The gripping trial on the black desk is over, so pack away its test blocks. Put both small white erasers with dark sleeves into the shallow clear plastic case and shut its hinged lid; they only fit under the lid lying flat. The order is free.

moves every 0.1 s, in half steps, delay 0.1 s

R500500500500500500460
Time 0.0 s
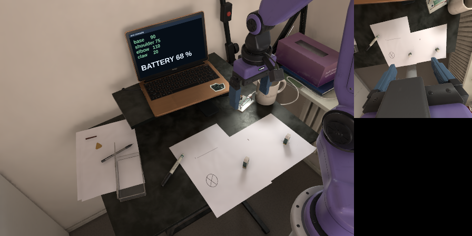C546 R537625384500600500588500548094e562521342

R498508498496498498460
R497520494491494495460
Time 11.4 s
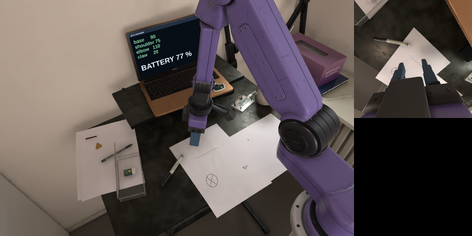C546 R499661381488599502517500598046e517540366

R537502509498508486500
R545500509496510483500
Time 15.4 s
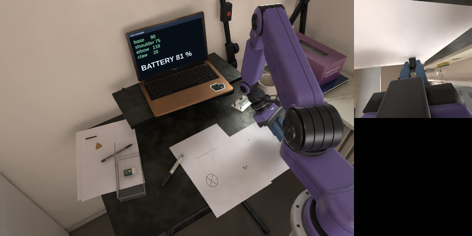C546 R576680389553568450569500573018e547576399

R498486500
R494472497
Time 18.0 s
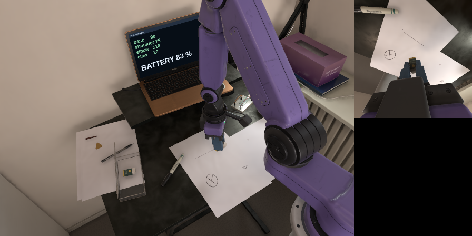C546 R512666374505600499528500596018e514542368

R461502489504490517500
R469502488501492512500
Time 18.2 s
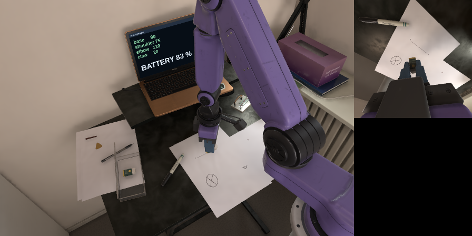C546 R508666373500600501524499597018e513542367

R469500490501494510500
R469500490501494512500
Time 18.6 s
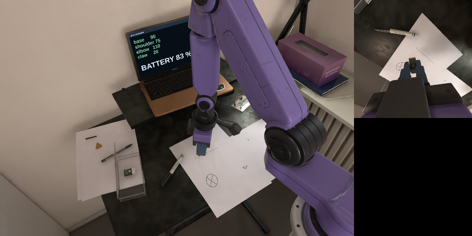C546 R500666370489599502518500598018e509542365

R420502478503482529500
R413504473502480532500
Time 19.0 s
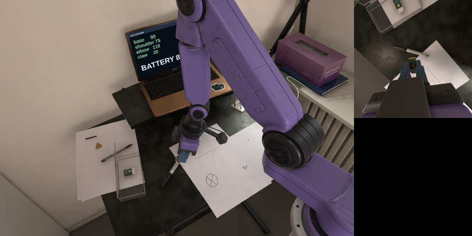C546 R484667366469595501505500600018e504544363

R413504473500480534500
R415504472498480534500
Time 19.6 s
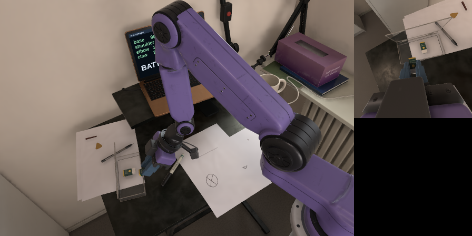C546 R456668357439578489483500599018e492555363

R469502490497492512500
R486500496499496506500
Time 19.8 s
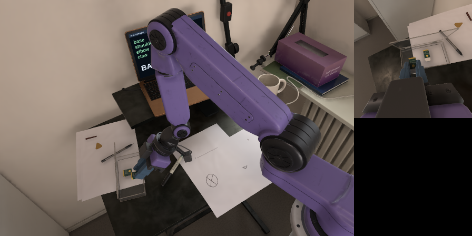C546 R450669355434574485478500598018e489559363

hold
hold
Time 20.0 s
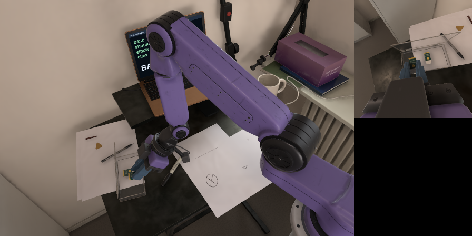C546 R450669355433573485478500597018e489559363

R488516499
R474532495
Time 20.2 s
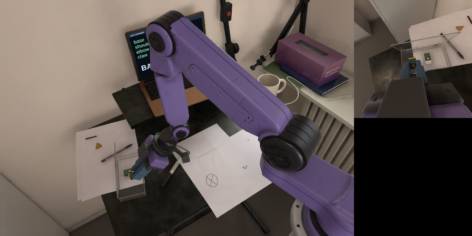C546 R449670355433573485478500597018e488561363

R473540493
R476542495
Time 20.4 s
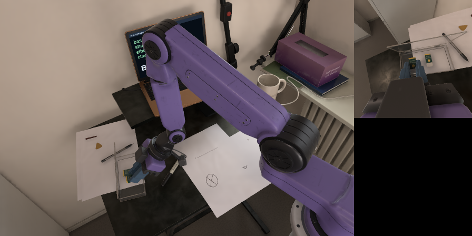C546 R446673354433573485478500597018e486563362

R484538498
R494530499
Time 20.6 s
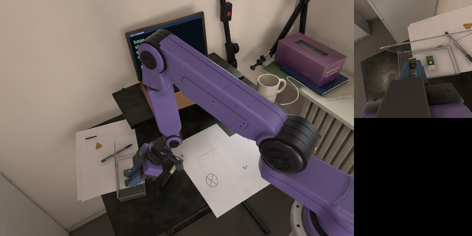C546 R444679354433573485478500597018e483570362

R498518500
hold
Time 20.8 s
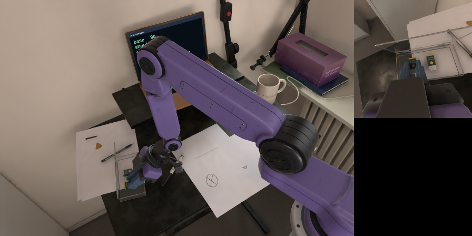C546 R444681353433573485478500597018e482572362

hold
hold
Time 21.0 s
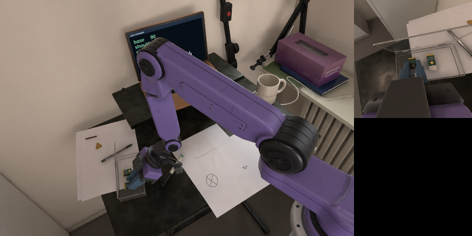C546 R444681354433573485478500597018e482572362

hold
R500500500500500500515
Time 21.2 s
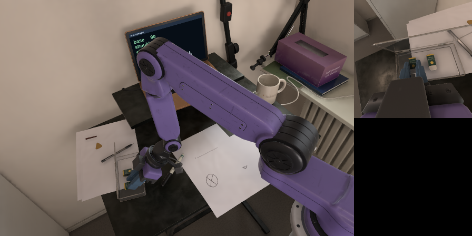C546 R444681353433573485478500597018e482572362

hold
hold
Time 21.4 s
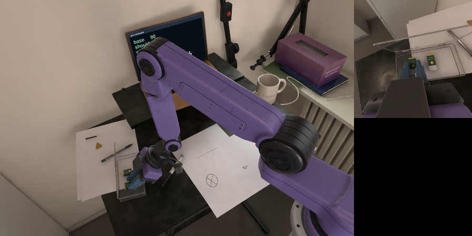C546 R444681353433573485478500597020e482572362

hold
R504488500
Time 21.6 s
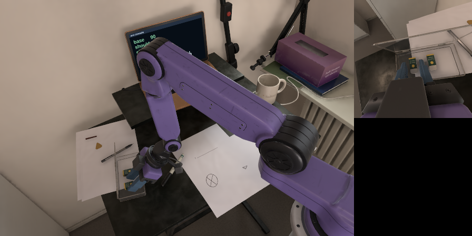C546 R444681353433573485478500597033e482572362

R510470503500500498500
R511452507501500492500
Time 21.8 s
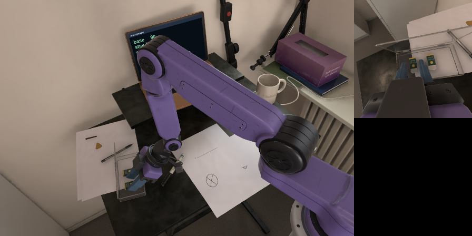C546 R445678354434574485478500598033e483569362

R506438515504500480500
R504436521505500472500
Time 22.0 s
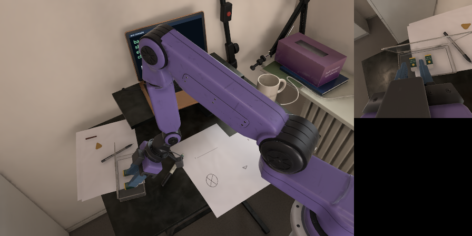C546 R445671355439578486478500598033e486560359

R500444518505500472500
R496452516505500476500
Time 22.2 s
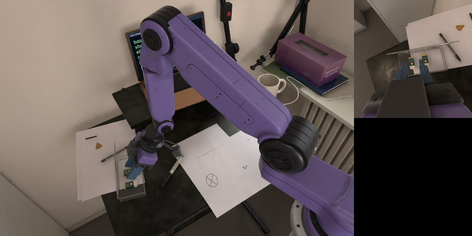C546 R446666357446583487478501597033e488555357

R493462511504500480500
R489472509504500484500
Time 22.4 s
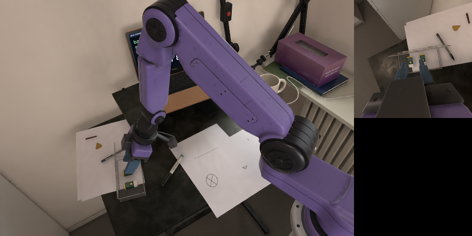C546 R445660359455588489478501597033e491547352

R486478502504500486500
R486478500504500486500
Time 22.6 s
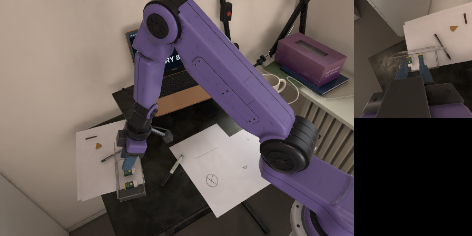C546 R444658359458590490477500597033e491546351

R486478500504500486500
R482480498504500486500
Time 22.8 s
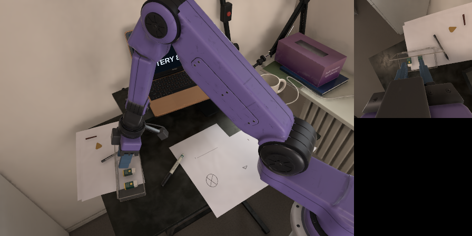C546 R442655359464593492477500597033e490543347

R480482498501502488500
R488490499501502492500
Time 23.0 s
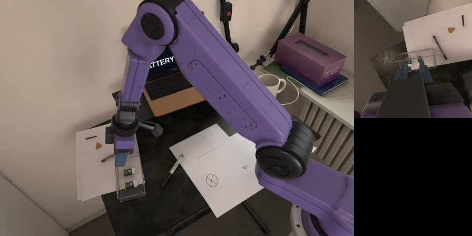C546 R439653359468595493478500597033e489543344

hold
hold
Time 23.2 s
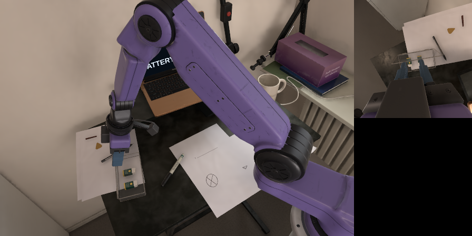C546 R439653359470595493478500598033e489543343

hold
R481500494
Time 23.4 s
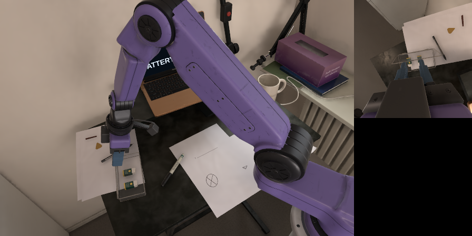C546 R439653359470595493478500598033e489543343

R461500489
R455516489
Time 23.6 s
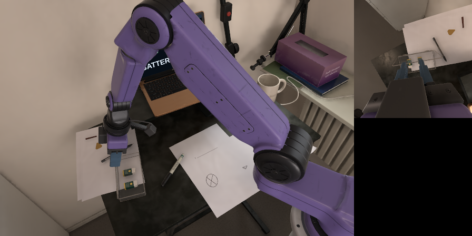C546 R435653358470595493478500598033e487544342

R464532494
R494538499
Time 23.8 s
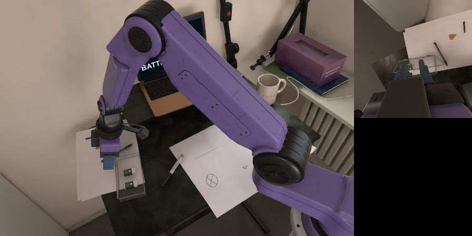C546 R431655357470595493478500598033e485546342

R525538507
R543532511
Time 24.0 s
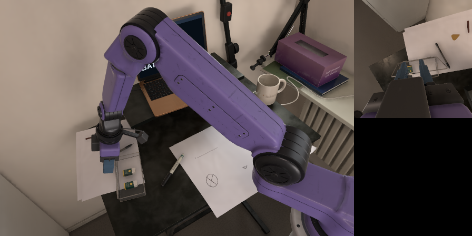C546 R432660357470595493478500598033e482549343

R547528510
R545532509
